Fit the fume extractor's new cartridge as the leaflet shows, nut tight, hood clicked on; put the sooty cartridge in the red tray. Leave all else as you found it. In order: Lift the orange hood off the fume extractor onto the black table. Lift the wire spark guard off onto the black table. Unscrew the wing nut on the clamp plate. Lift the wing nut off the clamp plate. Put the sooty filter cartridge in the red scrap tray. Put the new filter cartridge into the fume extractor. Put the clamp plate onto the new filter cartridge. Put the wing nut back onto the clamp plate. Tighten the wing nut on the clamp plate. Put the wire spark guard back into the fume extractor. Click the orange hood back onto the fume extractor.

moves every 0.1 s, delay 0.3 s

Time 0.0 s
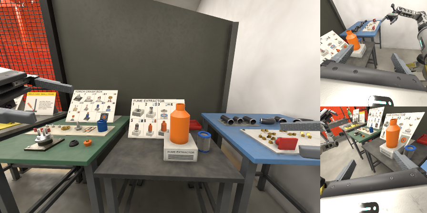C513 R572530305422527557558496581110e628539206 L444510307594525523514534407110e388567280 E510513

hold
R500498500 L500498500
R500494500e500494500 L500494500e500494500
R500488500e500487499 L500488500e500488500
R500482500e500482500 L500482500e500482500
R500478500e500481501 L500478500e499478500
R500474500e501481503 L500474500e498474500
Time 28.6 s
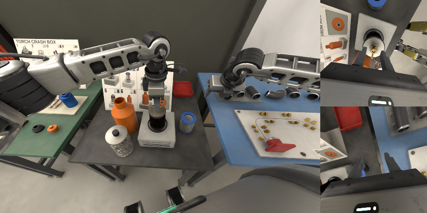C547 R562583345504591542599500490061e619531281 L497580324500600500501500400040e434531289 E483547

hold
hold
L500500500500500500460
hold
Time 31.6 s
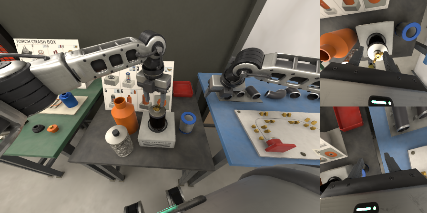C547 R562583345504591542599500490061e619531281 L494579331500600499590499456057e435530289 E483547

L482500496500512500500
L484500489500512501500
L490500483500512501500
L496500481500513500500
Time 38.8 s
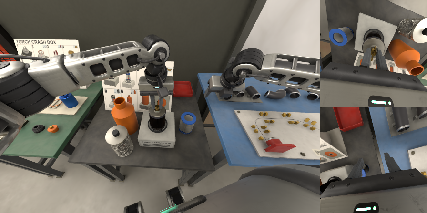C547 R562583345504591542599500490061e619531281 L497580324500600500400500498017e434531289 E483547

L500499500500457500500
L500499500500447500500
L500499500500445500500
L500499500500444500500
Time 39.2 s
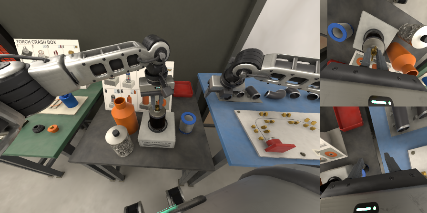C547 R562583345504591542599500490061e619531281 L497580324500600500405500467017e434531289 E483547

L500499500500444500500
L500499500500444500500
L500499500500444500500
L500499500500444500500
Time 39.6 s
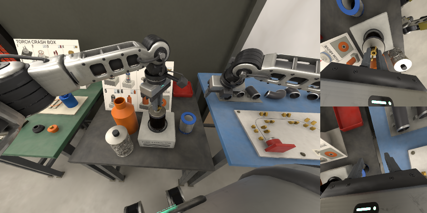C547 R562583345504591542599500490061e619531281 L497580324500600500459500409017e434531289 E483547

L500499500500444500500
L500500500500445500500
L500500500500448500500e500503500
L500498500500467500500
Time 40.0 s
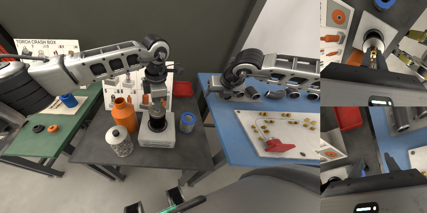C547 R562583345504591542599500490061e619531281 L497580324500600500538500408017e434531289 E483547

L500496500
L500496500500498500500
hold
R500500500
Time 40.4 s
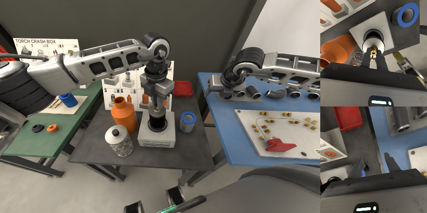C547 R562583345504591542599500490061e619531281 L497578324500600500577500437017e434530289 E483547

hold
R500498500 L500498500
R498487500500499500500 L499488500
R495476500501497500524e499494502 L495477499501499500500
R485475501502491501500e498494504 L481473497505495499500
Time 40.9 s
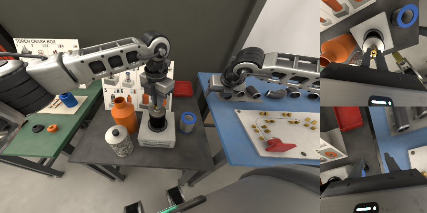C547 R562582345504591542599500490061e619531281 L497577324500600500578500437017e434530289 E483547

R476482501502485501536e496495508 L465477495509492498500e459493488
R470491501502482501500 L453486493511489497500
R469496502502482502500 L448493492512488496500
R470499501502481502500 L448496493512488496500
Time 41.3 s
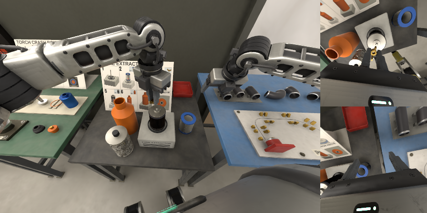C547 R556574345498590544600501502108e618530283 L489569323502600508581503442017e424526286 E483547

R470499500503481502500 L451497493512489497500
R470500499503481502500 L460497494510490498500
R471500497503482502500 L470498496507493498500
R472500495503482502500 L481499498504495499500
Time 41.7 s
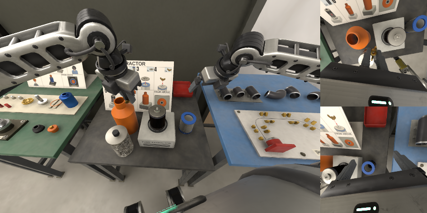C547 R541573345482588544594503533108e616529287 L465566319504596528591508460017e401527275 E483547

R473500493502481502500 L489499498502497500500
R474500490502481502500 L495499499501499500500
R475500488502481503500
R475499485503481503500
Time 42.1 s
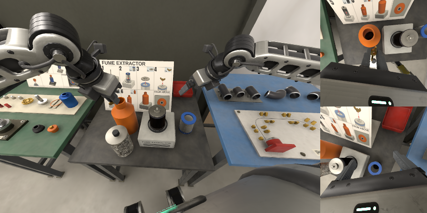C547 R531573343470586541584504555108e613530291 L458566318504594534594508466017e393528268 E483547

R476499484503482502500
R477499482502482502500
R478500480502481502500
R479500479503481502500e497498505
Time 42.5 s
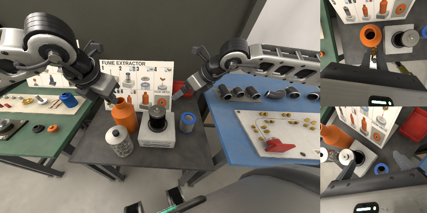C547 R520573337456583534566503575108e612531293 L458566318504594534594508466017e392528267 E483547

R479500478503482502500
R480499479502482502500
R482501480502484502500
R487508485502488501500
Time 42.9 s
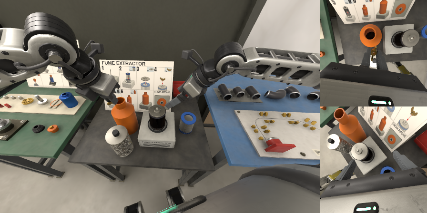C547 R511573329446581524543502590108e610531295 L458566318504594534594508466017e393528267 E483547

R491514490501492501500
R495514495
R499510499500498500500
hold
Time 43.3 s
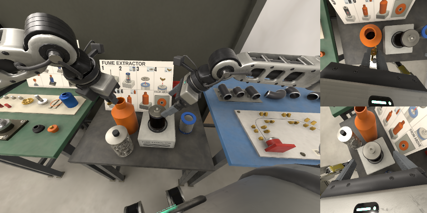C547 R505576322441579515525500597108e608532298 L458566318504594534594508466017e393528267 E483547

R500501500
R500500500
hold
R499501500
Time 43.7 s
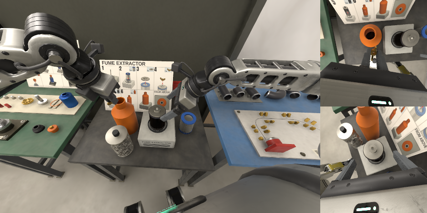C547 R505578322441579514523500597108e608533298 L458566318504594534594508466017e393528267 E483547

R495507501
R489515503
R484521504
R482523504
R483523504e484509514
R484522504e483508513
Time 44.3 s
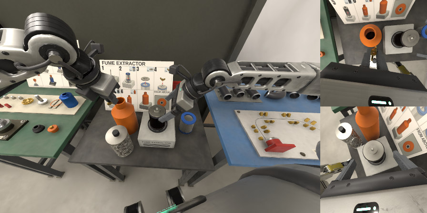C547 R501582322441579514523500597108e604536302 L458566318504594534594508466017e393528267 E483547

R487517503
R491512502
R495507502
R497505501
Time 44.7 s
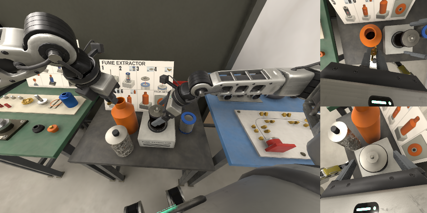C547 R494593324441579514523500597108e597539307 L458565318504594534594508466017e393528267 E483547

hold
hold
R500500500500500500460
R500500500500500500460
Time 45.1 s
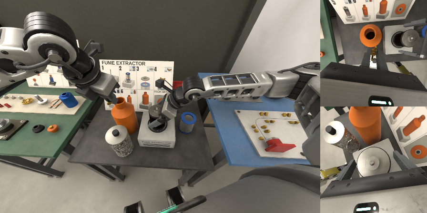C547 R492595325441579514523500597108e596541308 L458565318504594534594508466017e393528267 E483547

R500500500500500500460
R500500500500500500460
R500500500500500500490
R500500500500500500490
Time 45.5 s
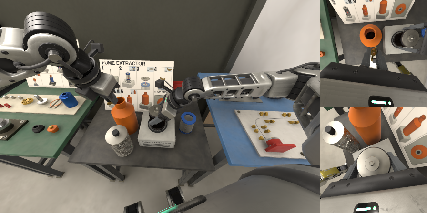C547 R492595325441579514523500597072e596541308 L458565318504594534594508466017e393528267 E483547

R500500500500500500490
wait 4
R500489500
R500476500
R500462500
R500454499
R499448500
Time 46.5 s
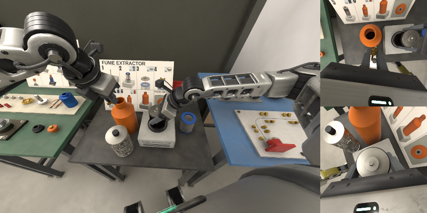C547 R492590325441579514523500597072e596539308 L458565318504594534594508466017e393528267 E483547

R500446501
R505448504500502500500e502476498
R512455508500505500500
R525480518500510500500 L500500500
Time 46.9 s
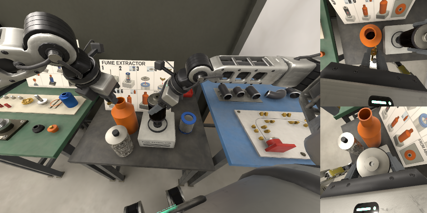C547 R492572325441579514523500597072e596531309 L458565318504594534594508466017e393528267 E483547

R537505526500515500500
R544519530500517501500
R544521530500517500500
R542522531500517500500
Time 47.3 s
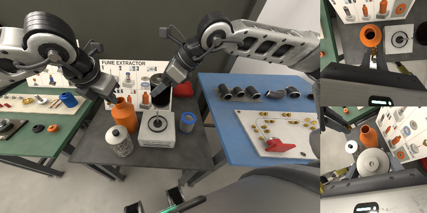C547 R500559330443580520533500594072e603527303 L458565318504594534594508466017e393528267 E483547

R540522533500518500500
R538523536500518500500
R534523539500518499500
R529524542500519499500e498503503
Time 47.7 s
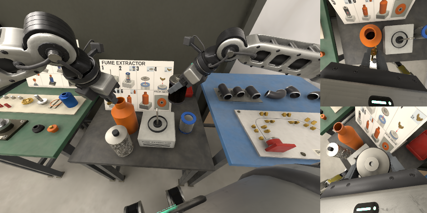C547 R518568343449579534556501583072e612530293 L458565318504594534594508466017e393528267 E483547

R525523544500519500500e493503509
R521523546501519500500e489504514
R519523548501518500500e485506518
R515522549500518500500
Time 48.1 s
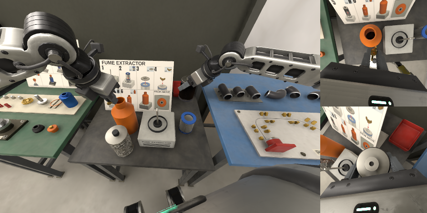C547 R532579360461580546576500565072e611532293 L458566318504594534594508466017e393528267 E483547

R512522549500518500500
R509521550501518500500
R508521550501518500500
R506520549500517500500
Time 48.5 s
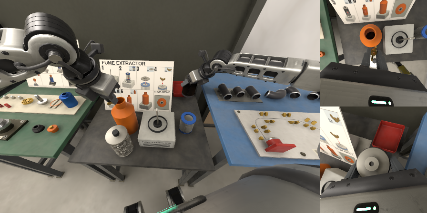C547 R540589381474580555591501542072e603536302 L458566318504594534594509466017e392528267 E483547

R504519545500516499500
R501514536501513499500
R500509526501509500500
R500505517501505500500
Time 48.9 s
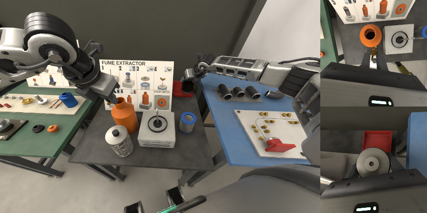C547 R543598402489580559598501518072e588541313 L458565318504594534594509466017e393528267 E483547

R499502510500503500500
R498500504
hold
hold
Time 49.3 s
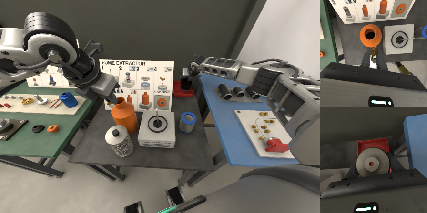C547 R544603412497579561600500506072e579543317 L458566318504594534594508466017e393528267 E483547

hold
R498510502
R497520503
R498524502
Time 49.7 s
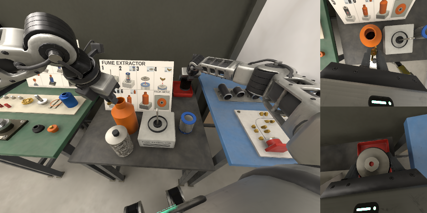C547 R544603412497580560600500505072e578543317 L458566318504594534594508466017e393528267 E483547

R500519501
R500514499
R500509499
hold
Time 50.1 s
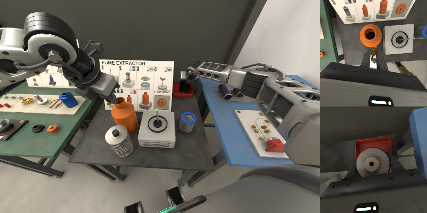C547 R543612413497580560600500505072e574548317 L458566318504594534594508466017e393528267 E483547

hold
R500500500
hold
hold
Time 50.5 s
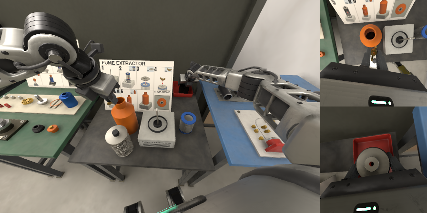C547 R543614413497580561600500505072e574549317 L458566318504594534594508466017e393528267 E483547

R500500500500500500526
hold
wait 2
R500499499
R500489499
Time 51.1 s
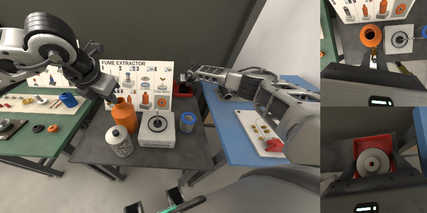C547 R543614413497579561600500505098e573549317 L458566318504594534594508466017e393528267 E483547

R500476500e508485501
R500462501
R500456498
R499459485499498500500
R499468470497495499510
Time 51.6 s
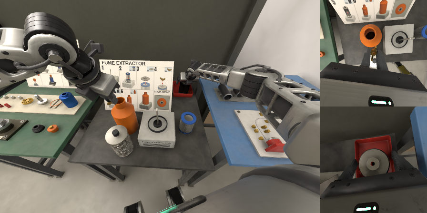C547 R543607413497579561600500505098e577544318 L458566318504594534594508466017e393528267 E483547

R499484456496492499500
R497499448495490499500
R497507445495489498500
R497507444494489498500
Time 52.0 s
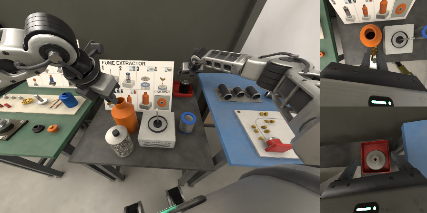C547 R543591405495581559599499510108e589537313 L458566318504594534594508466017e393528267 E483547

R497507443494489498500
R497507443494489499500e524496478
R497508443494489499500e521495479
R498507443494489498500e521495478
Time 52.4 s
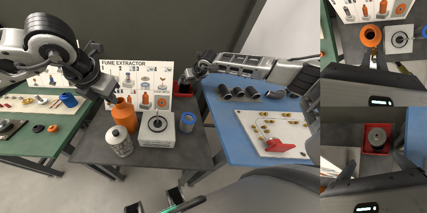C547 R542593382488585552597498525108e602536304 L458566318504594534594508466017e393528267 E483547

R498507443494489498500
R497506444494489498500
R497506445494490499500
R498506448495490499500
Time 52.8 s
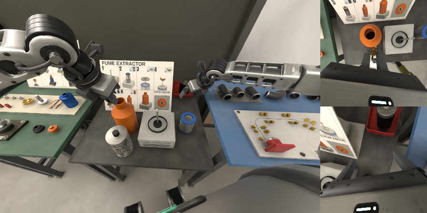C547 R541595358483589543591498540108e611534294 L458566318504594534594508466017e393528267 E483547

R498506456496492499500
R498505465496494499500
R499503477497496499500
R500502486498497499500
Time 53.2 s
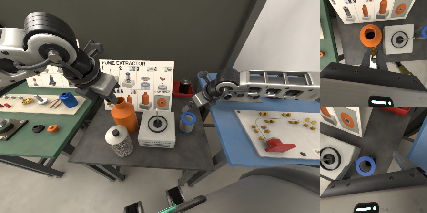C547 R540598334479592534584499554108e616534287 L458565318504594534594508466017e392528267 E483547

R500501493
hold
hold
hold
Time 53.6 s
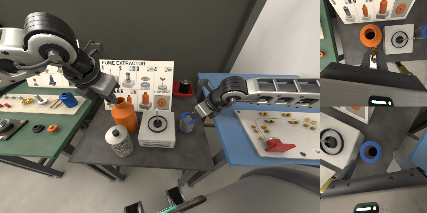C547 R539598327479593530582500558108e617534284 L458566318504594534594508466017e393528267 E483547

R494511503
R488522505
R487529507
R490530509e488509517
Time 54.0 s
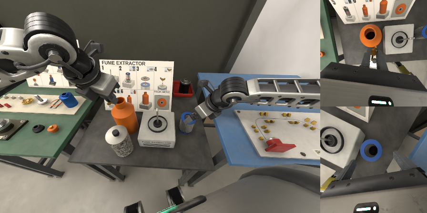C547 R538600327479593530582500558108e616534286 L458565318504594534594508466017e393528267 E483547

R493526508e490506514
R495519507
R497512504
R499508502
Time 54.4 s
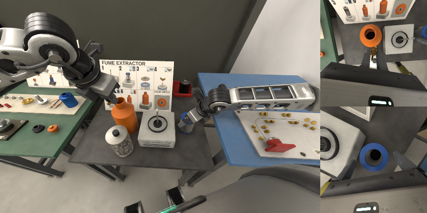C547 R534612330479593530582500558108e611538293 L458566318504594534594509466017e393528267 E483547

R499504501
hold
hold
R500500500500500500460
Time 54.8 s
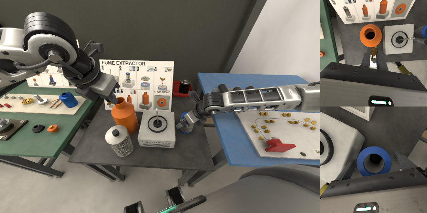C547 R533616331479593530582500558108e609540295 L458566318504594534594508466017e393528267 E483547

R500500500500500500460
R500500500500500500460
R500500499500500500460
R500500500500500500490
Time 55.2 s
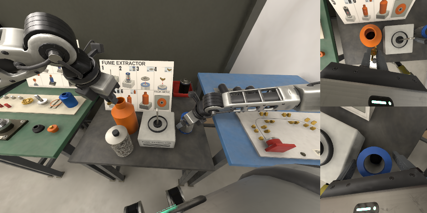C547 R533616332479593530582500558073e609540295 L458566318504594534594508466017e393528267 E483547

R500500500500500500490
R500500500500500500490
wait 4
R500487500
R500473500
R500459500
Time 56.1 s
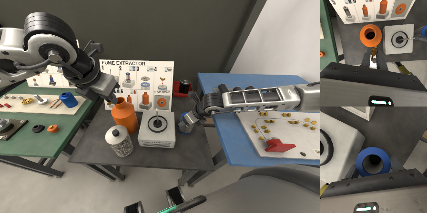C547 R533616331479593530582500558072e609540295 L458566318504594534594508466017e393528267 E483547

R499451500
R495446500
R490445499
R482446498
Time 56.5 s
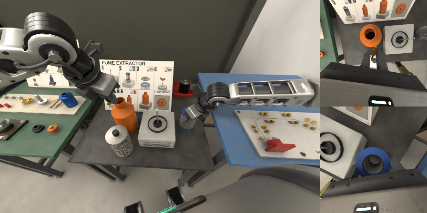C547 R533601331479593530582500558072e612535292 L458566318504594534594508466017e393528267 E483547

R475449496
R466455495500499500500e473481529
R460460494
R455466493
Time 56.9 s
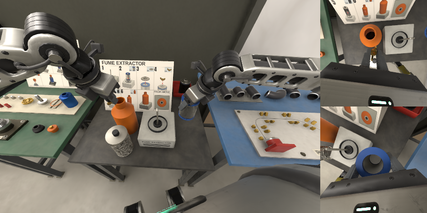C547 R526578330479593530582500558072e608530298 L458566318504594534594509466017e393528267 E483547

R452471493
R452481493500499500500
R456494493
R472520495
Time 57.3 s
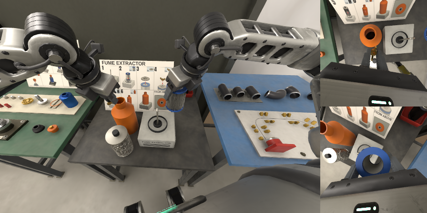C547 R508563327479593530581500558072e591522312 L458566318504594534594509466017e393528267 E483547

R489544499e492517505
R499554500
R501552500
R501542499
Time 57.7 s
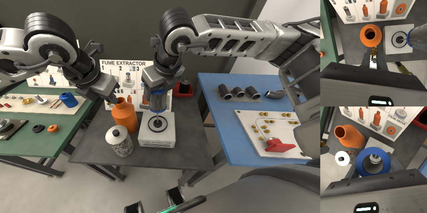C547 R495569325479593530581499559072e578523318 L458565318504594534594508466017e393528267 E483547

R501532499
R501520500
R500512500
R500505500
